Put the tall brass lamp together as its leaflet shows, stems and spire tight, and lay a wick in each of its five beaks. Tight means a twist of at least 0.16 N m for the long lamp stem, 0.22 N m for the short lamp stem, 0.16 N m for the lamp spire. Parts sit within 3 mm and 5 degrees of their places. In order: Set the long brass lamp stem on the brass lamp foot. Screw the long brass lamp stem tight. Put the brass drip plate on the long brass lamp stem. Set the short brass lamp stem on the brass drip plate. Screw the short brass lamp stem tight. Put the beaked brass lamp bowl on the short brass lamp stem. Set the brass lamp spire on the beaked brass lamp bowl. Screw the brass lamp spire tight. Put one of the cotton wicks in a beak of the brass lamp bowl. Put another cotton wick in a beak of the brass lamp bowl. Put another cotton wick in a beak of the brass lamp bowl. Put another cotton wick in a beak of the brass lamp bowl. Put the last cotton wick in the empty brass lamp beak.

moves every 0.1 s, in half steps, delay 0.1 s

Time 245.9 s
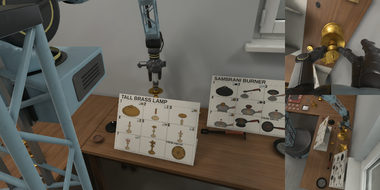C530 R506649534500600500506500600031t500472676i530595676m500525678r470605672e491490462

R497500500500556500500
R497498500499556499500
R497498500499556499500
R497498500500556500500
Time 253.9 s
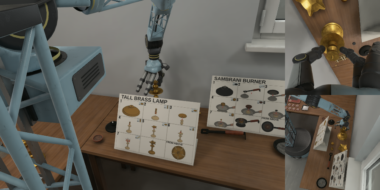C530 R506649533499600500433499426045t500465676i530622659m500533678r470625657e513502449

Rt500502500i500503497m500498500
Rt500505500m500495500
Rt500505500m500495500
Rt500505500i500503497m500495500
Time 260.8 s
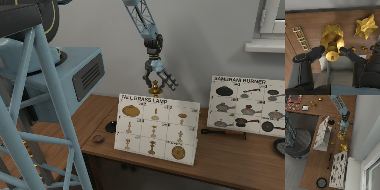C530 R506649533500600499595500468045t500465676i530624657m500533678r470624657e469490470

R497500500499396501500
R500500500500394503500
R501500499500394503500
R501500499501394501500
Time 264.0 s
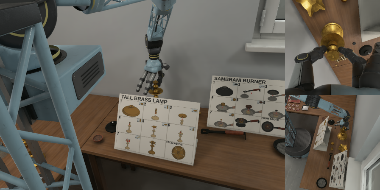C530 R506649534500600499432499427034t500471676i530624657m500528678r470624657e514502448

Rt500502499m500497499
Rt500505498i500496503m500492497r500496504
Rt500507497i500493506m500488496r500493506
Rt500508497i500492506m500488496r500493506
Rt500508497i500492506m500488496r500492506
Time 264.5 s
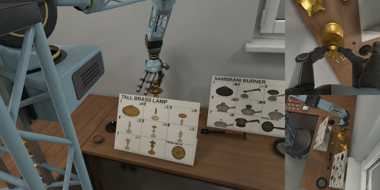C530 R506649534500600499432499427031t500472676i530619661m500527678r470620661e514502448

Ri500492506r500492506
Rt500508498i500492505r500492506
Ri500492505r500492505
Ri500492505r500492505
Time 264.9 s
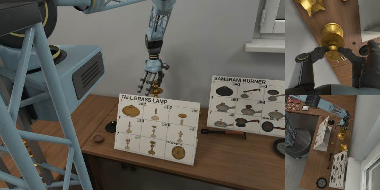C530 R506649534500600499432499427031t500473676i530609668m500527678r470611668e514502448

Ri500492505r500493504
R500498500500510500500i500492504r500493504
R500498500500524500500i500493504r500494503
R500498500500546500500i500494503r500495502
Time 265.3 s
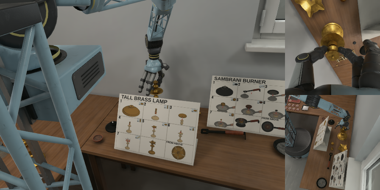C530 R506649534499600499428499430031t500473676i530599674m500527678r470601673e514502449

R500498500500562500500
R500500497500576500500r500496502e470474519
R501500499500586500500
R499498499499592499500
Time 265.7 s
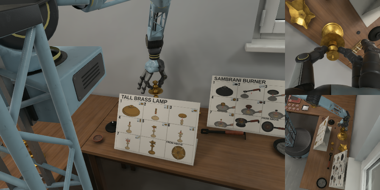C530 R506649534499600500404499471031t500473676i530595676m500527678r470596676e510499451

R500500500499596499500
R500500500500596500500
R500498500500596500500
R499498501500598500500
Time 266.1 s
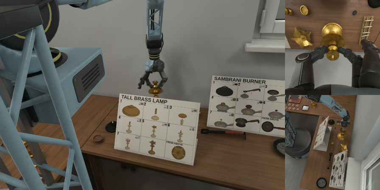C530 R506649534500600500409500540031t500473676i530595676m500527678r470595677e503495455

R499498501499598499500
R499498501499600499500
R499498501500600500500
R499498501500600500500
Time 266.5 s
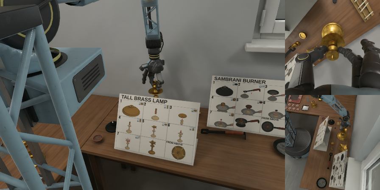C530 R506649534500600500459500591031t500472676i530595676m500526677r470595677e495492460

R500500500499600499500
R499500501499602499500
R499498501501602499500
R499498501501600499500e466494514
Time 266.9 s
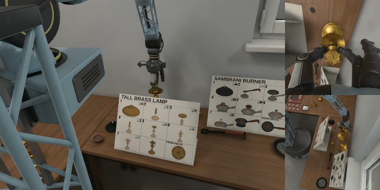C530 R506649533500600499533501594031t500472676i530595676m500526677r470595677e487490464

R500498500500600500500
R499498501500600500500
R499500501499600499500
R500500503499600499500
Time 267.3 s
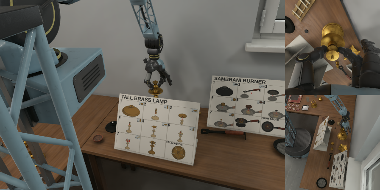C530 R506649533500600499588501547031t500472676i530595676m500526677r470595677e480489467

R500498503499600499500
R500498500500600500500
R500498500501600499500
R500498500500602497500
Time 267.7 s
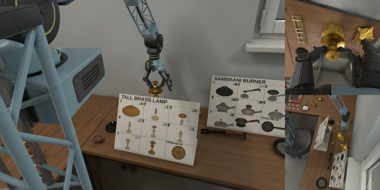C530 R506649533499600499597501475031t500472676i530595676m500526677r470595677e471490470

R500498500499602499500
R500498500499594499500
R500500500500582500500
R500498500500564500500
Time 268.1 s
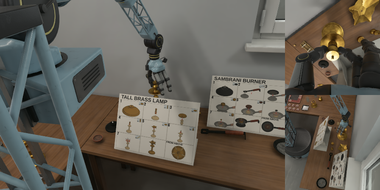C530 R506649533499600499557500418031t500473676i530595676m500527678r470595677e462492472

R500498500499544499500
R500498500499526499500
hold
hold
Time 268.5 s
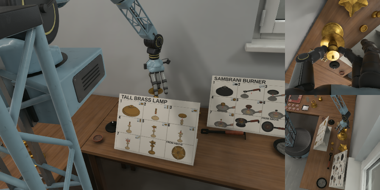C530 R506649534499600499530499405031t500473676i530595676m500527678r470595677e458494474

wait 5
Rt500504499m500494499
Rt500499500m500499500
Rm500501500
Rt500499500
Rt500499500m500501500
Rt500499500
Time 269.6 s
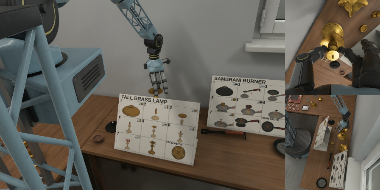C530 R506649534499600499530499405035t500471676i530595676m500529678r470595677e457494474

Rt500495500i500502499m500505500r500502499
Rt500494500i500515492r500516491
Ri500517491r500517491
Ri500516490m500501500r500516490
Ri500513490r500514490
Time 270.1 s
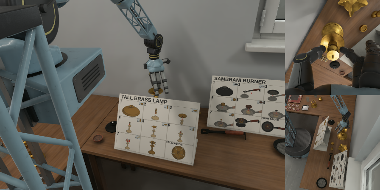C530 R506649533499600499530499405045t500466676i530610669m500534678r470610669e457494474

Ri500511491r500511491
R500500500500496500500i500509493r500509493
R500500500500490500500i500506495
R500500500500482500500r500505496
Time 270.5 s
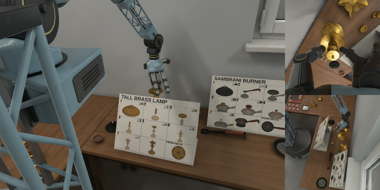C530 R506649534499600499532499405045t500465676i530623658m500534678r470621661e458494474

R500500500500474500500
R500502500500458500500i500503497r500502498
R499500499501440501500
R499500499501424501500
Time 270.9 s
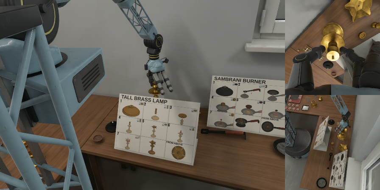C530 R506649534500600499555499417045t500465676i530621660m500534678r470624657e460493473

R501498499501410501500
R500498500500402500500i500504496
R500500500500398500500
R500500500500396500500
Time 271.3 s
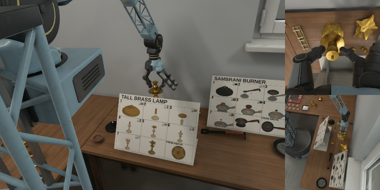C530 R506649533500600499595500469045t500465676i530622659m500534678r470625657e467491471

R500500500501396501500i500503497
R500498500500396503500
R500498500499394501500i500503497
R501498501500392500500e549498481
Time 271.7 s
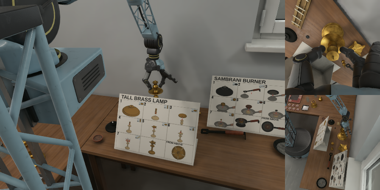C530 R506649534500600499589500545045t500465676i530621660m500534678r470625657e476490468

R501500499501394501500
R501500499500396503500i500503497
R501500499499396501500
R500500500500398500500
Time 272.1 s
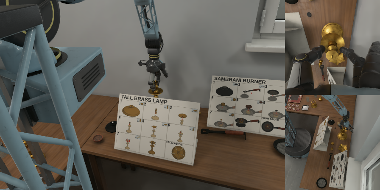C530 R506649534500600499531501595045t500465676i530620661m500534678r470625657e486490464

R499502499501400501500i500503497
R500502497501400501500
R500500500500398500500i500503497
R499500501500398500500i500503497
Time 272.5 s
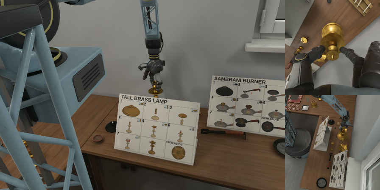C530 R506649533500600500457500590045t500465676i530619662m500534678r470625657e494491460

R500500500500400500500i500503497
R501500499500402500500i500503497
R500498500499406501500
R500500500499408501500
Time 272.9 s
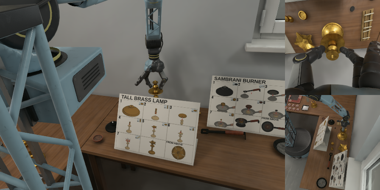C530 R506649534500600500407500537045t500465676i530616664m500534678r470625657e501494457

R500500500501408501500
R500500497501408501500i500506495e535518479
R499500499501410501500e539526474
R500502500500416500500
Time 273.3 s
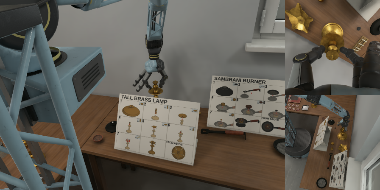C530 R506649533500600500405500470045t500465676i530617664m500534678r470625657e508497453

R501500501500428500500i500505496
R499498501500446500500i500505496
R500500500500466500500i500505496
R500500500501484501500i500504496
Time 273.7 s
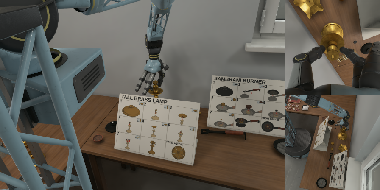C530 R506649533500600500429499429045t500465676i530622660m500534678r470625657e513501449

R500500500
Ri500503497
hold
Ri500505496
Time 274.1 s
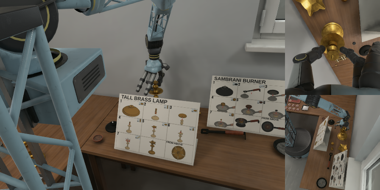C530 R506649533499600500432499426045t500465676i530622660m500534678r470625657e513501449

hold
R500500500i500502498
R500502500
hold
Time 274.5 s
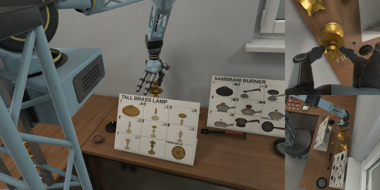C530 R506649534499600500432499426045t500465676i530625657m500534678r470625657e513501449

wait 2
Rt500504500m500497500
Rt500506500m500495500
Rt500506500m500495500
Rt500506500m500495500
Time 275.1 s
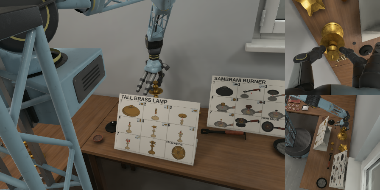C530 R506650534499600500432499426040t500468676i530625657m500531678r470625657e513502449

Rt500506500m500495500
Rt500501500m500495500
Rt500503499i500499501m500496499r500499501
Rt500506498i500495505m500491497r500495504
Rt500509497i500493506m500488496r500493506
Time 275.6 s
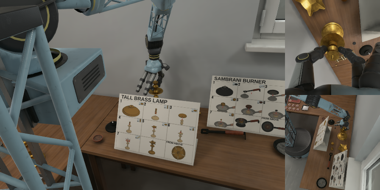C530 R506650533499600500432499426033t500471677i530625657m500527679r470624657e513502449

Ri500492507r500492506
Rt500510497i500491507m500488496r500492506
Ri500493505r500492506
Ri500494504r500492505
